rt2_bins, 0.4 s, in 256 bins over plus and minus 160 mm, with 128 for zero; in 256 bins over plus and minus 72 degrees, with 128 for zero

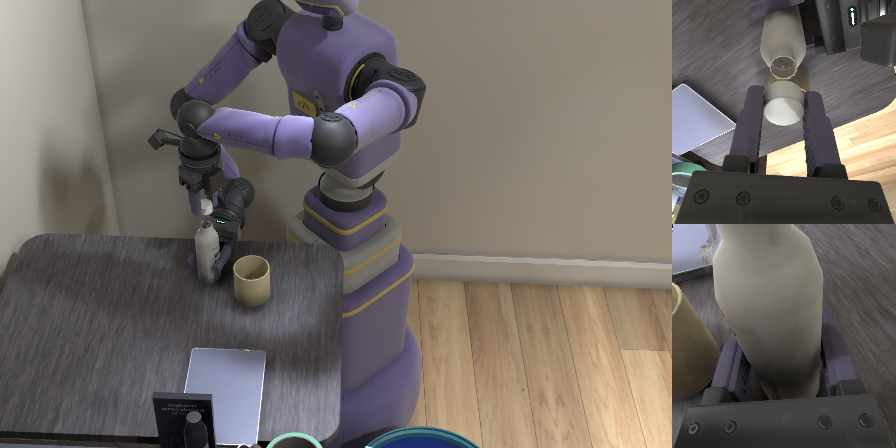R 411 46 47, 85 51 -12, 51 -86 0, 41. L 399 40 176, 0 0 -100, -100 -7 0, 25. Camera 1087 1039 1211, -53 -52 -67, -72 69 3

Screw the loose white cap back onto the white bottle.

0 128 128 128 128 128 128 137 128 128 128 128 128 128 255
